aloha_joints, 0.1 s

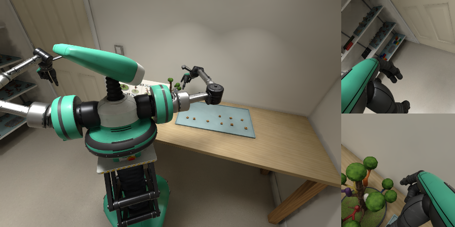R joints 100 92 -94 88 105 -49 11, 514 -506 178, 9 37 -93, 97 -23 0, 72, tips 15 -13 123, 16 106 124, 7 44 74, -10 40 66, -21 40 59. L joints -8 110 36 115 81 -84 67, 475 368 331, 0 0 -100, -85 -53 0, 45, tips 15 -16 124, 24 -76 125, 6 -77 125, -10 -40 66, -21 -39 59. Torso joints 243. Base. Camera -587 -48 835, 73 -24 -63, -29 -96 3
[-0.145, 1.915, 0.623, 2.003, 1.420, -1.461, 1.164, 0.47, 0.015, -0.016, 0.124, 0.024, -0.076, 0.125, 0.006, -0.077, 0.125, -0.010, -0.040, 0.066, -0.021, -0.039, 0.059, 1.753, 1.599, -1.647, 1.531, 1.832, -0.852, 0.197, 0.75, 0.015, -0.013, 0.123, 0.016, 0.106, 0.124, 0.007, 0.044, 0.074, -0.010, 0.040, 0.066, -0.021, 0.040, 0.059, 0.243, 0.000, 0.000, 0.000]

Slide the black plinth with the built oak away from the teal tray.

[-0.147, 1.917, 0.623, 2.001, 1.419, -1.460, 1.164, 0.47, 0.015, -0.016, 0.124, 0.024, -0.076, 0.125, 0.006, -0.077, 0.125, -0.010, -0.040, 0.066, -0.021, -0.039, 0.059, 1.633, 1.610, -1.747, 1.492, 2.057, -0.613, 0.105, 0.75, 0.015, -0.012, 0.123, 0.016, 0.106, 0.124, 0.007, 0.044, 0.074, -0.010, 0.040, 0.066, -0.021, 0.040, 0.059, 0.243, 0.000, 0.000, 0.000]
